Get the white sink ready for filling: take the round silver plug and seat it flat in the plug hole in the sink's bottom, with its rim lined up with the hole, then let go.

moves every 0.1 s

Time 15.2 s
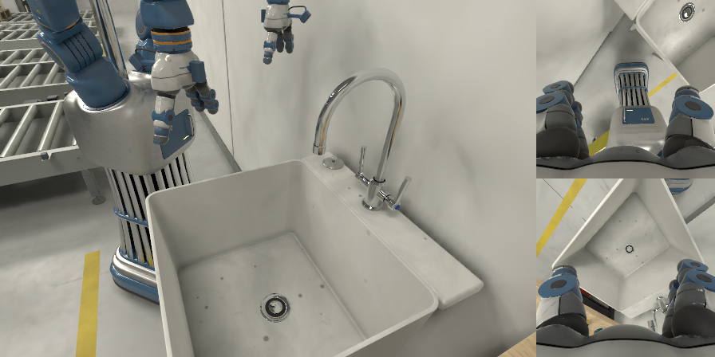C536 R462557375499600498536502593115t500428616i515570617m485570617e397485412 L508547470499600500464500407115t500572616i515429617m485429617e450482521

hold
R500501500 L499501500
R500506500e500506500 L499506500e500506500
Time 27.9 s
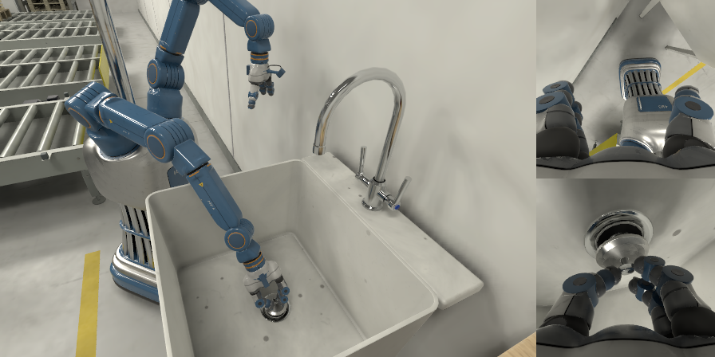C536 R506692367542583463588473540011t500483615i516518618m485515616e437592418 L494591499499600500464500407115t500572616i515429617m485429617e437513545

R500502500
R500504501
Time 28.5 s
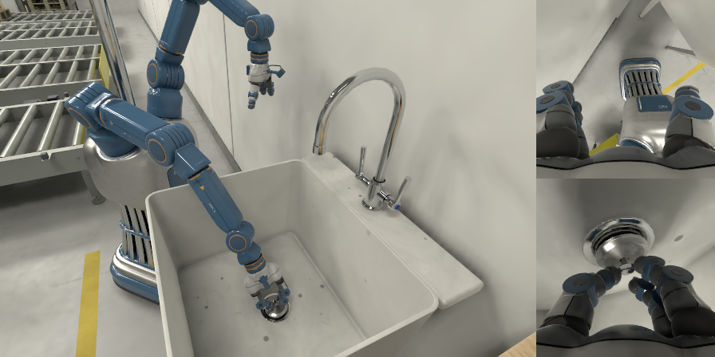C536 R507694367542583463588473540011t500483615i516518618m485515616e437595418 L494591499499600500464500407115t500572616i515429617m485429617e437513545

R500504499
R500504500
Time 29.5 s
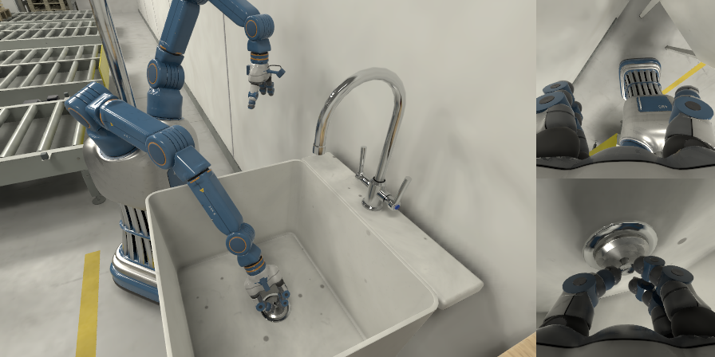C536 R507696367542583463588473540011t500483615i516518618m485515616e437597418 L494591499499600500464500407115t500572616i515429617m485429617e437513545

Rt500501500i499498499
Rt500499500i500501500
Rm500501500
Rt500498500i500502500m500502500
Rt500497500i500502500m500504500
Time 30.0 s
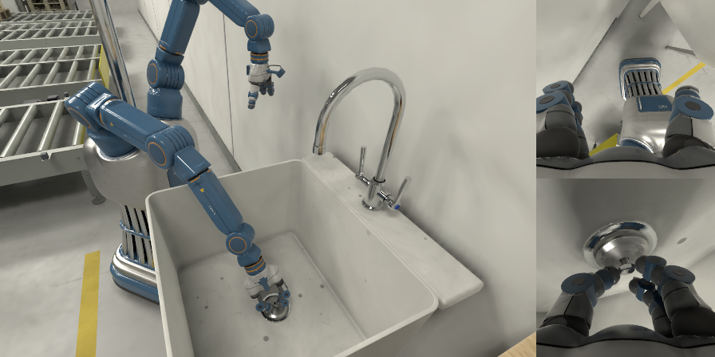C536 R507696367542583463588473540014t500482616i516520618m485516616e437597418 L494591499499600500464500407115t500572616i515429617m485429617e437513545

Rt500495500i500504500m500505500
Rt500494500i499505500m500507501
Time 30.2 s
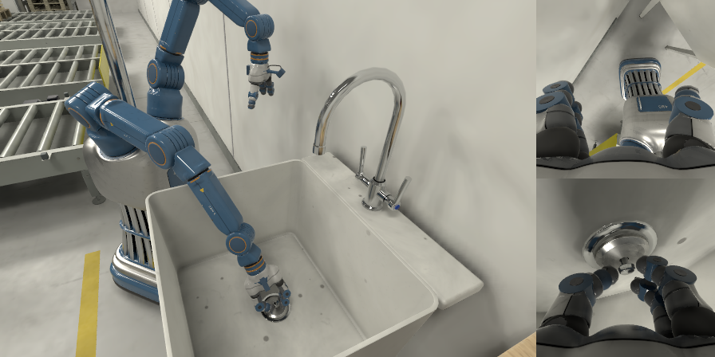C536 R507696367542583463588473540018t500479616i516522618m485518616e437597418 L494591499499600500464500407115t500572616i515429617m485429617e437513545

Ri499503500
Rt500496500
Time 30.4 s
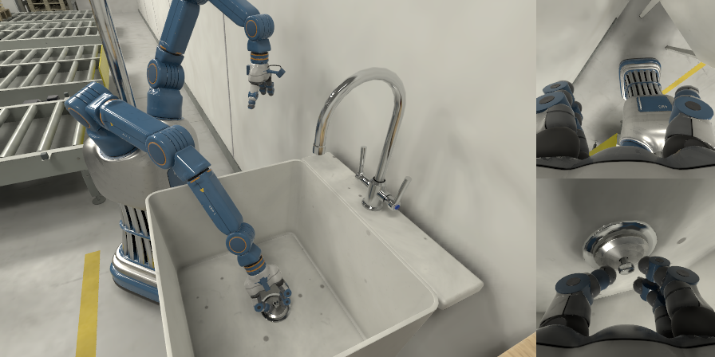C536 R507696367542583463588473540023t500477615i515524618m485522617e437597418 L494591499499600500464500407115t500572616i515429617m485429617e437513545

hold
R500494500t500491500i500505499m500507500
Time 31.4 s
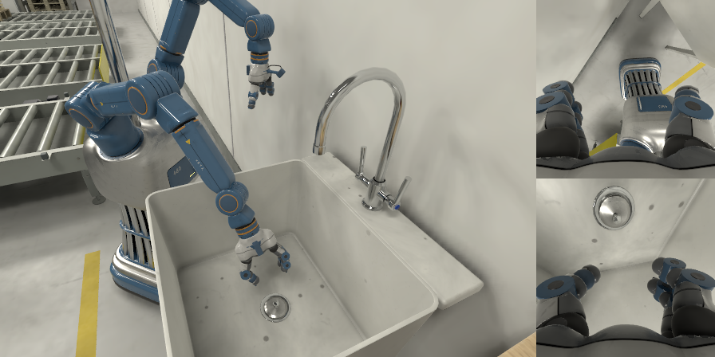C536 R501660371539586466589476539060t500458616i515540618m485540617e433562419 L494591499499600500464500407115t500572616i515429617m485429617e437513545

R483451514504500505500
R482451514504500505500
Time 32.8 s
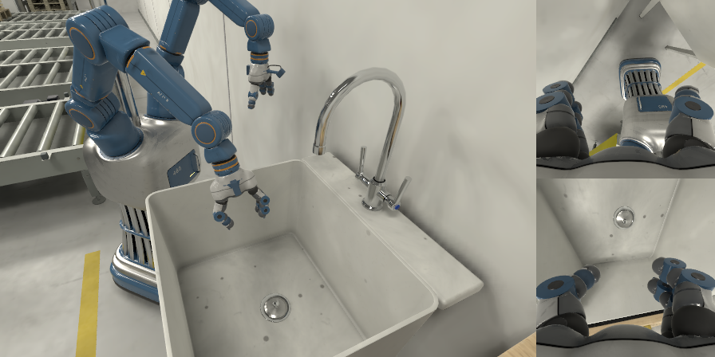C536 R487622380528593475591482537060t500458616i515540618m485540617e411531421 L494591499499600500464500407115t500572616i515429617m485429617e437513545

hold
hold
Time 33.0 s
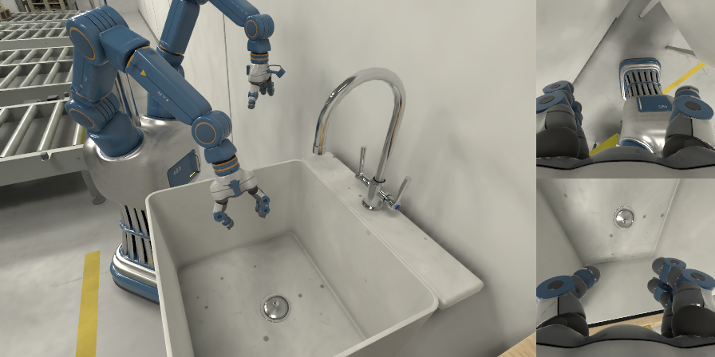C536 R487622380528593475591482537060t500458616i515540618m485540617e411531421 L494591499499600500464500407115t500572616i515429617m485429617e437513545

hold
hold
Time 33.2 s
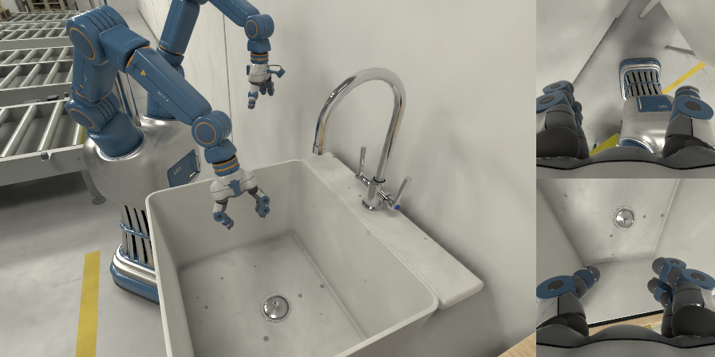C536 R487622380528593475591482537060t500458616i515540618m485540617e411531421 L494591499499600500464500407115t500572616i515429617m485429617e437513545

done
